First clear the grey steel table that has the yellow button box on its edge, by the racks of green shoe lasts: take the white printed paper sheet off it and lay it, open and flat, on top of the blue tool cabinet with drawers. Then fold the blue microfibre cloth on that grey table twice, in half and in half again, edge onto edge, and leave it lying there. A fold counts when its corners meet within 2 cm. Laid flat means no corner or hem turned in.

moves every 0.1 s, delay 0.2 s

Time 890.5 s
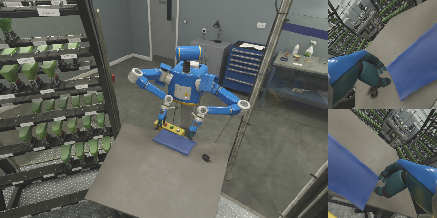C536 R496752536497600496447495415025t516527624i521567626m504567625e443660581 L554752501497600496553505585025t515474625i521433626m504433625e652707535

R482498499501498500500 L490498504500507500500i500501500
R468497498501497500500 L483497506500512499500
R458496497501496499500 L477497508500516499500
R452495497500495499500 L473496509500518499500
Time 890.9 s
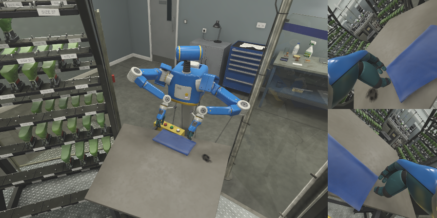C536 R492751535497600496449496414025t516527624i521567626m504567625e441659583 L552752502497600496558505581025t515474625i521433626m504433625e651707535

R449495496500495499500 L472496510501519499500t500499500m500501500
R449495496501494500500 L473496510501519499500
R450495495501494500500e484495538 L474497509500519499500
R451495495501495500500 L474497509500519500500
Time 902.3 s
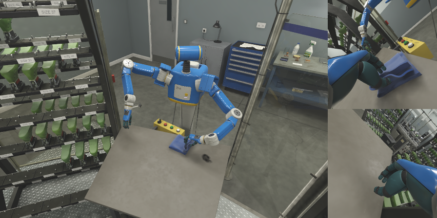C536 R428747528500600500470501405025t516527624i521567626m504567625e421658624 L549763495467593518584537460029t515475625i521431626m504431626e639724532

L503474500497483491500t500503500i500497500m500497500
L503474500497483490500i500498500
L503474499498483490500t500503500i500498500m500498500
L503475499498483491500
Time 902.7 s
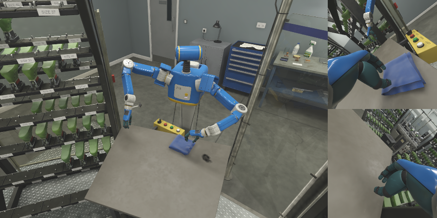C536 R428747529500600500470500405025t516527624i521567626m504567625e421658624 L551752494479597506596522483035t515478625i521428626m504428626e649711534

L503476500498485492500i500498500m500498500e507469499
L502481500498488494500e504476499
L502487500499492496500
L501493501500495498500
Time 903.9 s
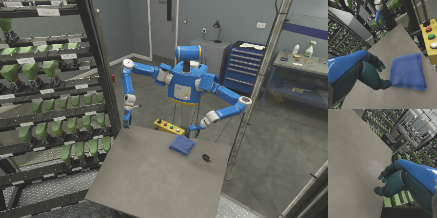C536 R428747529500600500470500405025t516527624i521567626m504567625e421658624 L553742493491600500599509507040t515480625i521425626m504425626e652698534

hold
hold
hold
hold
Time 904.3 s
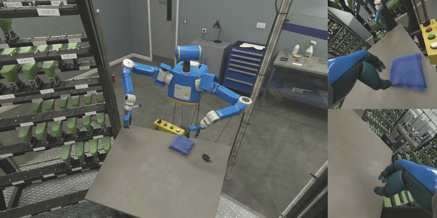C536 R428747529500600500470500405025t516527624i521567626m504567625e421658624 L553742493491600500599509507040t515480625i521425626m504425626e652698534

done
